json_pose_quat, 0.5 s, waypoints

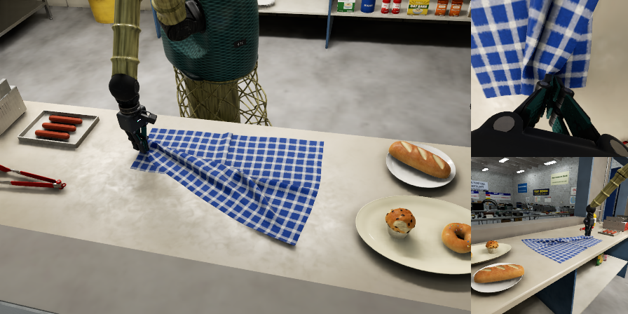R 553 -602 38, 0 0 -100, 41 -91 0, 2. Camera 1691 -840 940, -67 35 -66, 51 86 -6
{"arm": {"position": [0.553, -0.602, 0.038], "rotation": [0.002, -0.978, -0.209, 0.000], "gripper": 0.002}}

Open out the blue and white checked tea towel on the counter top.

{"arm": {"position": [0.636, -0.736, 0.065], "rotation": [0.000, -0.949, -0.315, -0.001]}}
